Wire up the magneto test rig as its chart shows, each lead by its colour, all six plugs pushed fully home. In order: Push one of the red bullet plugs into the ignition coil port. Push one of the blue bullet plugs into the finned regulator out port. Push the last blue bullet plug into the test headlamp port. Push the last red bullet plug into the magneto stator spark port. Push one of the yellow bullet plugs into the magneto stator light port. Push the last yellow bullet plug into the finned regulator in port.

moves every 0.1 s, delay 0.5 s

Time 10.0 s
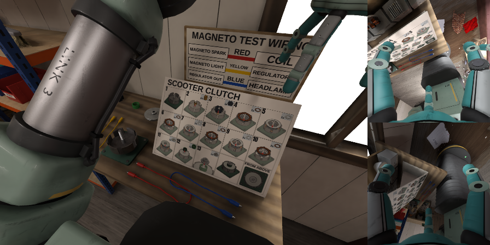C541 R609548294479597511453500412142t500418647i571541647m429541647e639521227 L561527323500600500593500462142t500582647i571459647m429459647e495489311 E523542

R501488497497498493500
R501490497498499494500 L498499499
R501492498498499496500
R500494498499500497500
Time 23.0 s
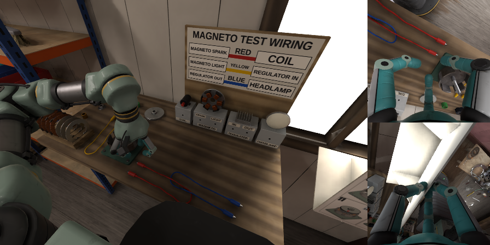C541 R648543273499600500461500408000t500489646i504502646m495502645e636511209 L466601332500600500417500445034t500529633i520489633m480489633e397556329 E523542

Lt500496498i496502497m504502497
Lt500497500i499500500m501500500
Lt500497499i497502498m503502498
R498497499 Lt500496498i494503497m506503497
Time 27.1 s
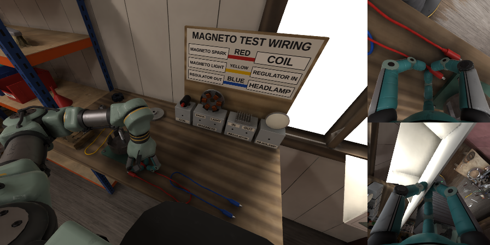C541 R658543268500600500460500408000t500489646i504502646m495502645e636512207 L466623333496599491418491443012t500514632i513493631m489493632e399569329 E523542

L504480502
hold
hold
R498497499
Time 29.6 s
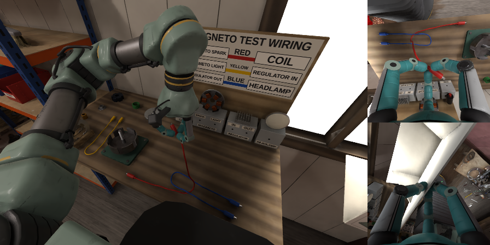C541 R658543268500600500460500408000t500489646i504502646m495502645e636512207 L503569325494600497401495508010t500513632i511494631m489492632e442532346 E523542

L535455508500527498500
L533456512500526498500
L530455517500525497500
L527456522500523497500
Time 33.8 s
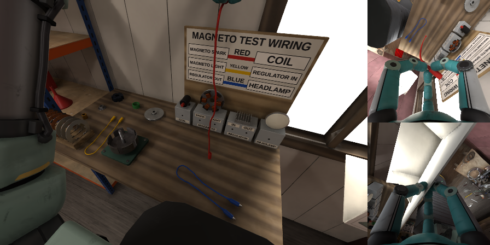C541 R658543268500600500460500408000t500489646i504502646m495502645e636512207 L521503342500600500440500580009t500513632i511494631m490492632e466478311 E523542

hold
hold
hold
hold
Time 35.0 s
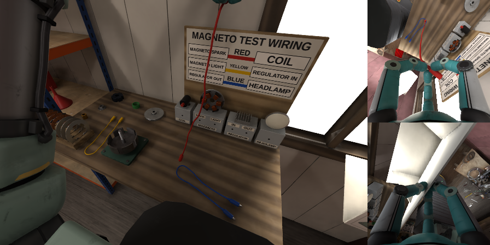C541 R658543268500600500460500408000t500489646i504502646m495502645e636512207 L521503342500600500440500580009t500513632i511494631m490492632e466477311 E523542

hold
hold
hold
hold
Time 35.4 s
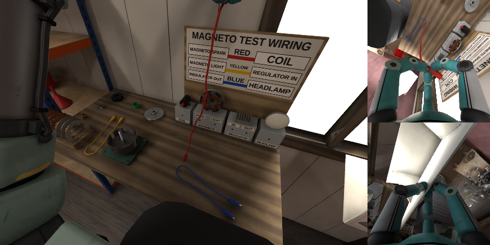C541 R658543268500600500460500408000t500489646i504502646m495502645e636512207 L521503342500600500440500580009t500513632i511494631m490492632e466477311 E523542

hold
hold
hold
hold
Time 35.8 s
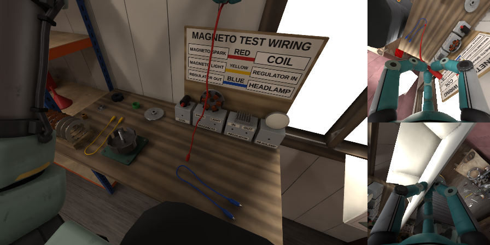C541 R658543268500600500460500408000t500489646i504502646m495502645e636512207 L521503342500600500440500580009t500513632i511494631m490492632e466477311 E523542

hold
hold
hold
hold
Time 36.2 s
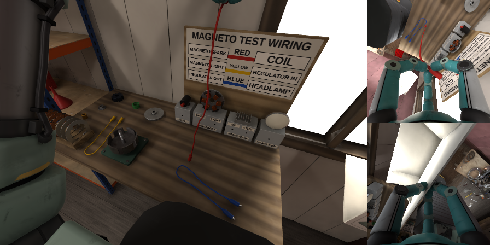C541 R658543268500600500460500408000t500489646i504502646m495502645e636512207 L521503342500600500440500580009t500513632i511494631m490492632e466477311 E523542

hold
hold
hold
hold
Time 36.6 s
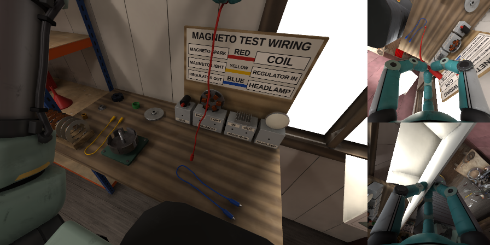C541 R658543268500600500460500408000t500489646i504502646m495502645e636512207 L521503342500600500440500580009t500513632i511494631m490492632e466477311 E523542

hold
hold
hold
hold
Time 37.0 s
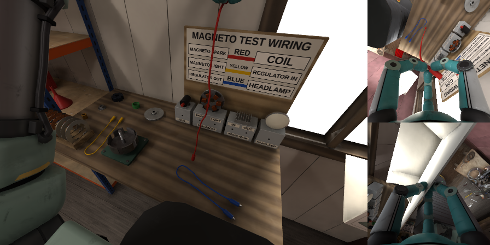C541 R658543268500600500460500408000t500489646i504502646m495502645e636512207 L521503342500600500440500580009t500513632i511494631m490492632e466477311 E523542

hold
hold
hold
L499500500
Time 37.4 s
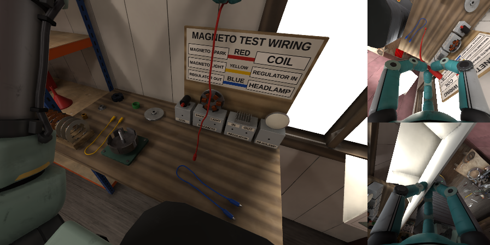C541 R658543268500600500460500408000t500489646i504502646m495502645e636512207 L521503342500600500440500580009t500513632i511494631m490492632e466477311 E523542

L506505507
L513513517
L514527526
L509540531
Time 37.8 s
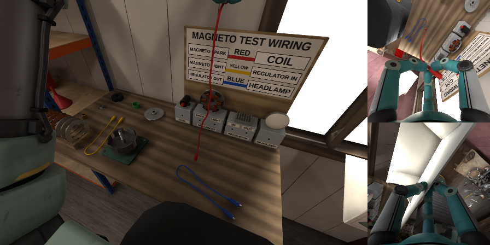C541 R658543268500600500460500408000t500489646i504502646m495502645e636512207 L521503342500600500440500580009t500513632i511494631m490492632e466477311 E523542

L495551529
L481557523
L470559517
L464558512501500499500
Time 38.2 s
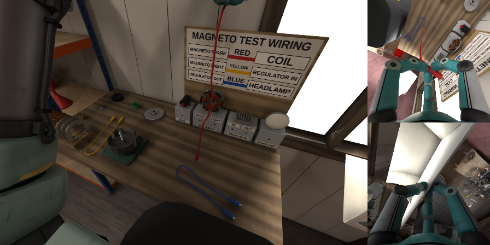C541 R658543268500600500460500408000t500489646i504502646m495502645e636512207 L523505345500600500440500580009t500513632i511494631m490492632e471480313 E523542

L462557510
L461556509
L459555508
L457555508
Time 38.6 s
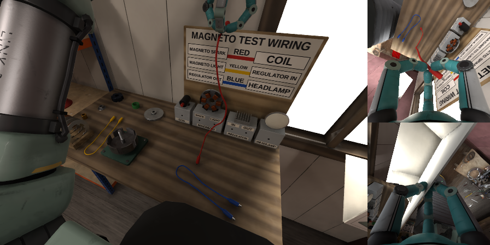C541 R658543268500600500460499408000t500489646i504502646m495502645e636512207 L521524355500600500440500580010t500513632i511494631m490492632e461490325 E523542

L455554507500500499500
L455554506
L456554506
L459555506501500500500
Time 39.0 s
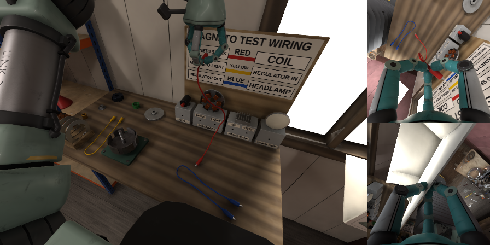C541 R658543268500600500460500408000t500489646i504502646m495502645e636512207 L509543358500600501440499580010t500513632i511494631m490492632e444501334 E523542

L463557507
L469560507
L478563507
L487566507
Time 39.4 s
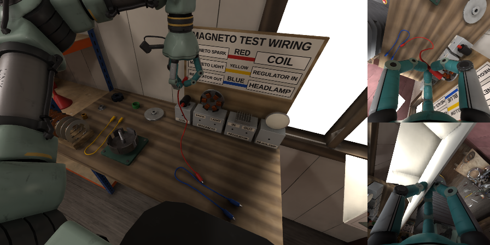C541 R658543268500600500460500408000t500489646i504502646m495502645e636512207 L495561361501600501440500580010t500513632i511494631m490492632e429513337 E523542

L496567507
L504567508
L510563515
L515557523501500499500
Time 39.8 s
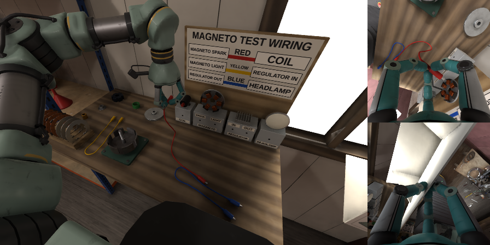C541 R658543268500600500460500408000t500489646i504502646m495502645e636512207 L485580363501600502440499580010t500513632i511494631m490492632e418526338 E523542

L516544531
L516531533i499500500m502505497
L513518530
L510509523m503506496
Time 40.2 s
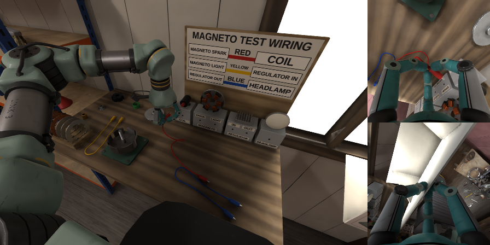C541 R658543268500600500460500408000t500489646i504502646m495502645e636512207 L485602366500600501440499580010t500513632i511494631m490492632e419538341 E523542

L505503514t500498499m503505497
L502500507m502504498
Lt500498500
hold
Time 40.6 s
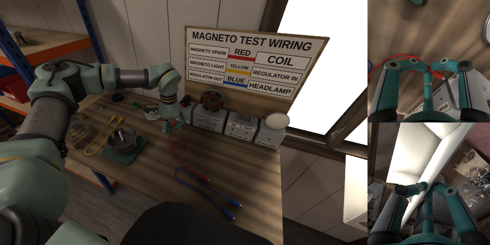C541 R658543268500600500460500408000t500489646i504502646m495502645e636512207 L490614375501600501439499580009t500513632i511494631m490492632e427545344 E523542

hold
hold
hold
hold
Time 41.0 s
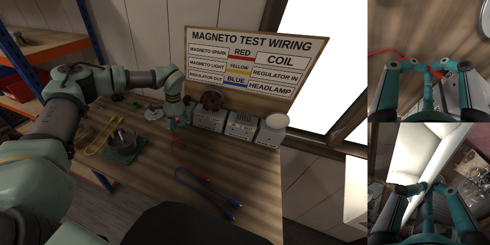C541 R658543268500600500460500408000t500489646i504502646m495502645e636512207 L492616380501600502440499580009t500514633i510494630m490493632e430546345 E523542

L499498499
hold
hold
L503499503501500500500
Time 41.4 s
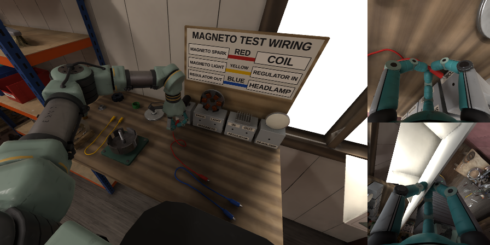C541 R658543268500600500460500408000t500489646i504502646m495502645e636512207 L492616380501600502440499580009t500514633i510494630m489493633e430546345 E523542

L506500506
L508500509502501499500
L508501509502501499500
L505500506
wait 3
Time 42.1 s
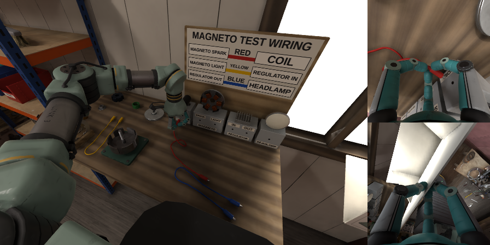C541 R658543268500600500460500408000t500489646i504502646m495502645e636512207 L494616382501600503440498580009t500514633i510494630m489493633e432546346 E523542

L500498502
L500497505
L501497506
L501498506
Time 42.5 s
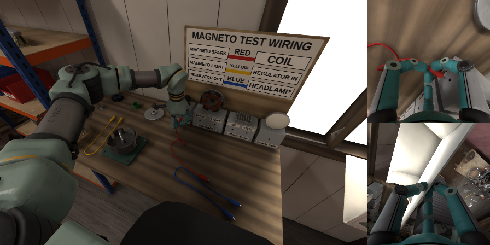C541 R658543268500600500460500408000t500489646i504502646m495502645e636512207 L496616384502600504440498580009t500514633i510494630m489493633e433546346 E523542

L501499505
L501498504
L500495503
L500491502
L500488501
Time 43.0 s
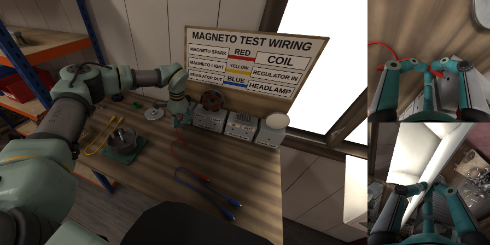C541 R658543268500600500460500408000t500489646i504502646m495502645e636512207 L496616385502600504440498580009t500514633i510494630m489493633e435546347 E523542

L501487501
L500489500500500500500t500496498i499501500m504504498
Lt500496497i498501500m504504497
Lt500495496i498502499m505505496
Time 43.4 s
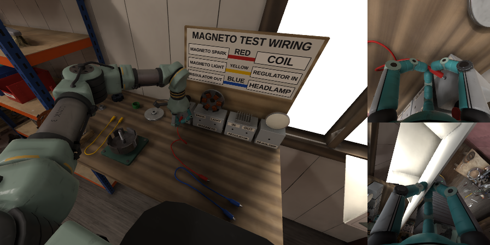C541 R658543268500600500460500408000t500489646i504502646m495502645e636512207 L497616387502600504440498580009t500513633i510494630m489492633e436546347 E523542

Lt500494496i497502499m506505496
hold
hold
L500498501t500492494i494504497m509507493
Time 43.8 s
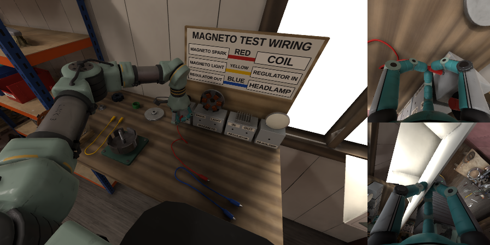C541 R658543268500600500460500408000t500489646i504502646m495502645e636512207 L497612387502600504440498580010t500514634i510494630m489492634e436544347 E523542

Lt500488491i490506493m513509488
L500498502t500487491i489507492m514510487
L501498503
L501498504m514511488
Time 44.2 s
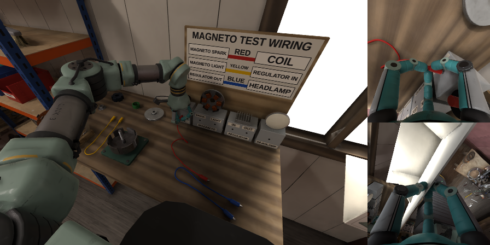C541 R658543268500600500460500408000t500489646i504502646m495502645e636512207 L497612387502600504440498580010t500514634i510494631m489492634e436544347 E523542

L502498505502500499500
L502498507504500499500
L503498507505500498500
L503498508507500497500
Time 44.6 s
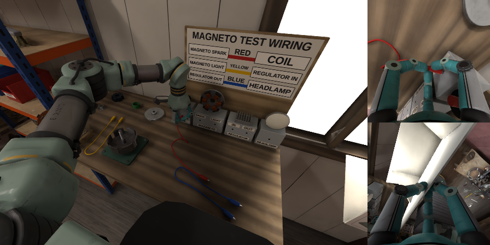C541 R658543268500600500460500408000t500489646i504502646m495502645e636512207 L497612387502600504440498580009t500513634i509494630m490491634e437544347 E523542

L504497507507501496500
L502497506506501497500
L502495505505501498500
L501495506
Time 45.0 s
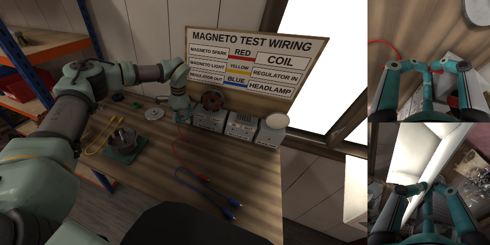C541 R658543268500600500460500408000t500489646i504502646m495502645e637512208 L497612388502600505440497580008t500513634i509494630m492491634e437545347 E523542

hold
hold
L501495503t500489491i490506494m512510489
L500495501t500494494i495503498m506507493
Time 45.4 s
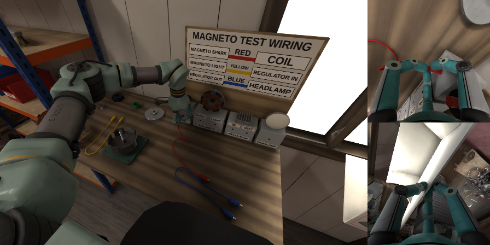C541 R658543268500600500460500408000t500489646i504502646m495502645e637512208 L498613389504599510440494579008t500513634i510494630m492491634e435545347 E523542

L499496499t500507499i507496502m492499498
L499496498t500511500i510494503m489497499
L499496497t500511500i512493503m487497499
L498497494t500507499i510494502m490497500
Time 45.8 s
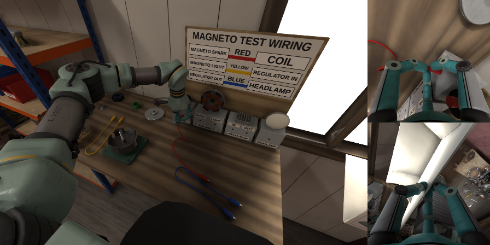C541 R658543268500600500460500408000t500489646i504502646m495502645e637512208 L497613389504599511439494579008t500512634i510494630m492491634e434546347 E523542

L498489489i508495501m492499500
L499480483t500500499i505497501
L504470469t500499499i500500501m500500501
L510466457500501500500t500499500i497502500m502500501
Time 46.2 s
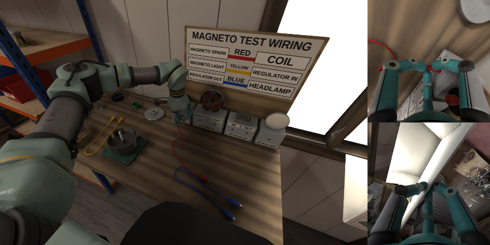C541 R658543268500600500460499408000t500489646i504502646m495502645e636512207 L497612389505599513440493579020t500520634i515491631m486490632e433545346 E523542

L518469445499510500500t500499500m503500500
L524474440498521501500t500498500i496502499m503501500e508480499
L529480437497531501500t500498499i497502498m503502498
L531484436497538502500t500498500i498501500m502501500
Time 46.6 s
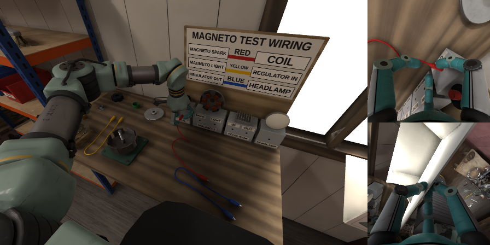C541 R658543268500600500460500408000t500489646i504502646m495502645e636512207 L497609385505599513440493580035t500524633i524486633m477488632e431542345 E523542

L531487436497543502500t500499499i496502498m504502498
L531488435497546503500t500499501i498501501m501501501
L531488435498548503500t500498499i497502498m503502498
L531489434498549504500t500498501i499501501m501500501
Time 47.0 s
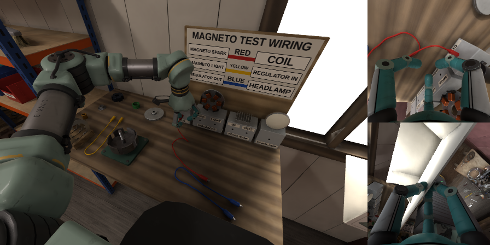C541 R658543268500600500460500408000t500489646i504502646m495502645e636512207 L504599368506599512450493587030t500522632i520488633m480488633e432536345 E523542

L531489434499549504500t500498499i497502499m503502499
L532489434499549504500t500499500i500500501m500500501
L532492435499547504500
L532498436499545503500t500500501m499499501
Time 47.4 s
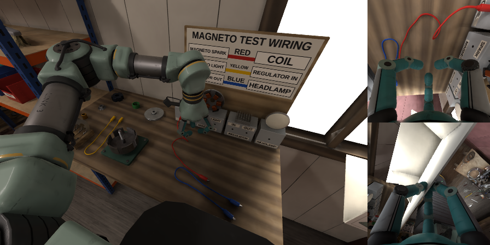C541 R658543268500600500460499408000t500489646i504502646m495502645e636512207 L514595348507600505496495600024t500521632i517490632m483490632e441531346 E523542

L529510441500541503500
L525522448500535502500
L516530463501525502500
L509531478500516501500
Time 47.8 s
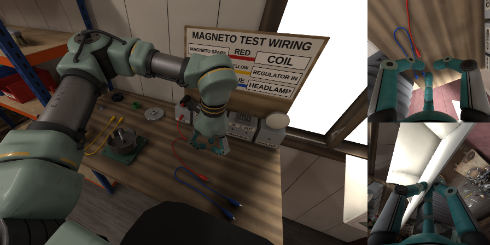C541 R658543268500600500460500408000t500489646i504502646m495502645e636512207 L525592326504600501549497587020t500519632i515491632m485491632e457526345 E523542

L503522490
hold
hold
hold
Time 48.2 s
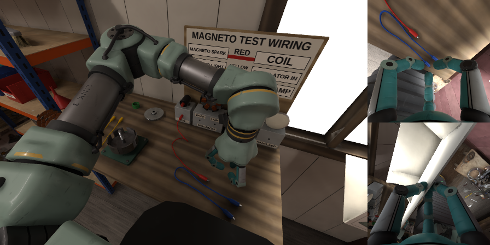C541 R658543268500600500460500408000t500489646i504502646m495502645e636512207 L534595308501600500582499557021t500519633i516491632m484490632e476526343 E523542

hold
L499509499499500500500
L500520499497500502500
L501532499494500503500
